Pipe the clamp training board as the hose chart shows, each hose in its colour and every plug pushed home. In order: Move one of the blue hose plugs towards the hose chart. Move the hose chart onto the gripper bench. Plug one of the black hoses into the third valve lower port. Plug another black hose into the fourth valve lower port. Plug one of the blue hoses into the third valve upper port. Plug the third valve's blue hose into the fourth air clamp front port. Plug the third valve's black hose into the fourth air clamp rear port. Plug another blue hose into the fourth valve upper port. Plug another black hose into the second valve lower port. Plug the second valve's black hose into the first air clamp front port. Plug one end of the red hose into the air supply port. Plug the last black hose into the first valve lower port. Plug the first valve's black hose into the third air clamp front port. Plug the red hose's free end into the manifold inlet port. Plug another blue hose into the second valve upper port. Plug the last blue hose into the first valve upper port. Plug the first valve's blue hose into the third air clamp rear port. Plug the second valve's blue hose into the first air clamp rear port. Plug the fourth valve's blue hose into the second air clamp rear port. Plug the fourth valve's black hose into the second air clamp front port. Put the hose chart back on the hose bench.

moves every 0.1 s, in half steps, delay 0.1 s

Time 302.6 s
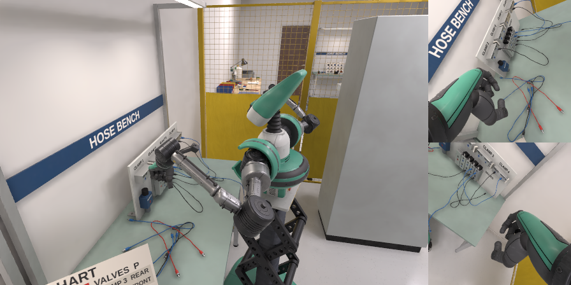C524 R572631648499600500400499509010t518529606i517565608m507544574r490541566l479539559e650630608 L457635444501600499540499408010t517471607i518435608m506456574r490460566l479461560e530628391

L555592511499556491500
Re498500501 L551606512499556491500e521514499
L547614512499556491500e510512501
Re495506503 L542620512498556492500e500506500
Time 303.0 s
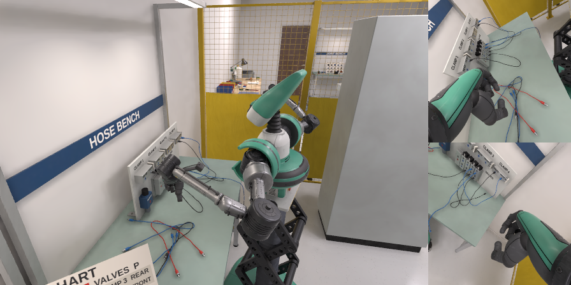C524 R572631648500600500400500509010t518529606i517565608m507544574r490541566l479539559e650630608 L468655446507600497502497400010t517471607i518435608m506456574r490460566l479461560e534631391

Re503498498 L538624510498554492500e494498501
Re506492494 L533624508499552491500e478492502
L528628504499552491500e461490505
Re498504501 L525624504498554492500e449492507
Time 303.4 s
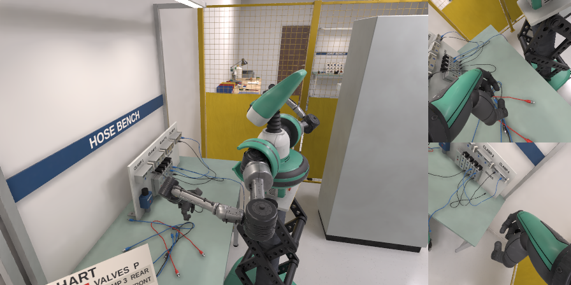C524 R572631648499600500400499509010t518529606i517565608m507544574r490541566l479539559e650630608 L476680448511599492465497407010t517471607i518435608m506456574r490460566l479461560e530630391

L525622506499554494500
L521614508499554494500
L516600507499550494500
L510580506499540494500
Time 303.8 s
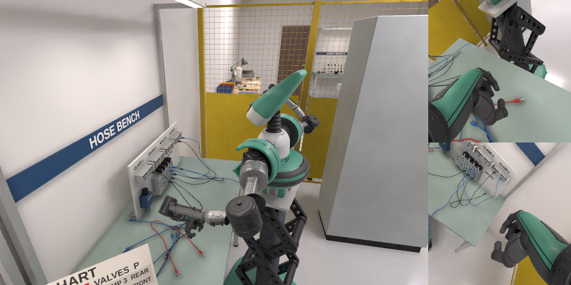C524 R572631648500600500400500509010t518529606i517565608m507544574r490541566l479539559e650630608 L481705449512598486432499427010t517471607i518435608m506456574r490460566l479461560e514628395

L505560504501526497500
L504546502500512500500
L503526501500504500500
hold
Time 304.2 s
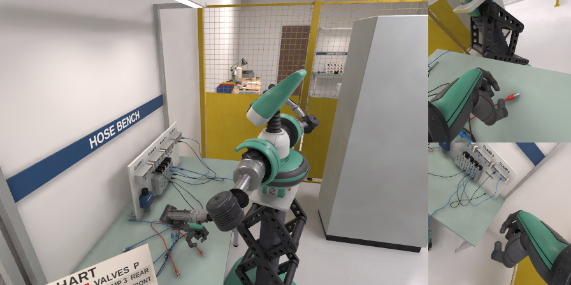C524 R572631648500600500400500509010t518529606i517565608m507544574r490541566l479539559e650630608 L482717449512598484421500439010t517471607i518435608m506456574r490460566l479461560e506627399

hold
hold
hold
L506510494
